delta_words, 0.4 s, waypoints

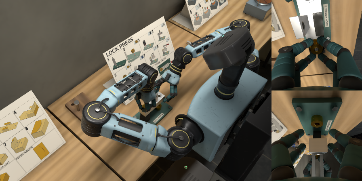R 126 1062 831, -43 77 -47, 74 0 -68, 51, tips 19 -33 131, 19 34 131, -19 34 131, -19 -34 131. L 43 1024 740, -1 100 0, 61 0 -79, 6, tips 23 8 129, 19 -15 131, -19 -9 130, -19 10 130. Base. Camera 1156, 0 78 63, 100 0 0

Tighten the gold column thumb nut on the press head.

R right 1 away 1 tipaway 0 open 1t500500500i500501500m500500500r500500500 L right 1 down 1 away 2 cw 1 close 6t495484491i500532482m500524485r500471483 B500500500
